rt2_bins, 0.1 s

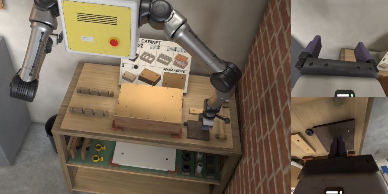R -7 -543 74, 0 0 -100, -100 0 0, 2. L 248 342 392, 97 5 -22, 3 -100 -8, 94. Base. Camera -1106 -267 1416, 69 4 -73, 11 -99 5

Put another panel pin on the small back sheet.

0 127 128 134 128 128 128 254 128 128 128 128 128 128 0 128 128 128
